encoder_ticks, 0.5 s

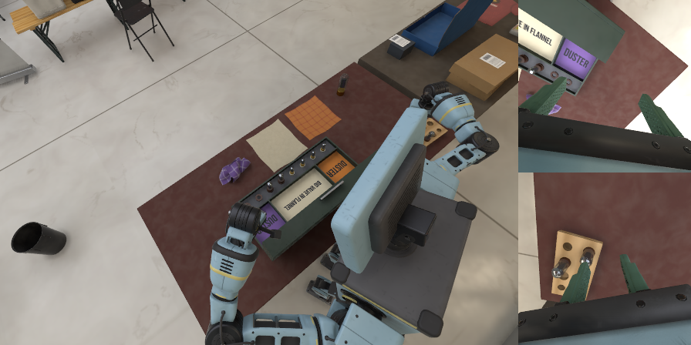R joints 118 125 -102 80 -98 88 -140, 69 -775 968, 0 0 -100, 99 11 0, 46. L joints 109 37 -65 110 104 -115 77, 397 170 1202, 0 0 -100, 0 100 0, 110. Torso joints 493. Base. Camera 219 275 2036, 31 -33 -89, -84 -54 -9
3389,3468,887,2964,934,3053,457,46,3285,2471,1310,3294,3236,742,2919,110,493,0,0,2048

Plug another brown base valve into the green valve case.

3386,3502,887,2800,937,3021,480,46,3286,2471,1310,3294,3236,741,2919,110,493,0,0,2048
